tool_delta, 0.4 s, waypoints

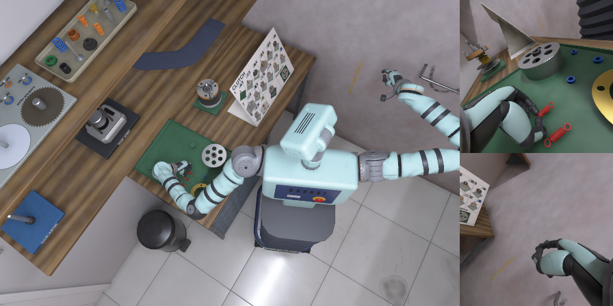R 565 1188 735, 1 97 26, 3 -26 97, 0, tips 28 65 80, 24 92 102, 4 34 54. L -347 1549 475, 19 96 -19, -51 -7 -86, 0, tips 14 -30 90, 16 -46 91, 5 -37 59. Base. Camera 2351, -8 93 35, 100 8 0

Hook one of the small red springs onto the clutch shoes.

R500500500500500500500t500500500i500500500m500500500 L504501486500500500501t501499500i500501500m500500500 B500500500
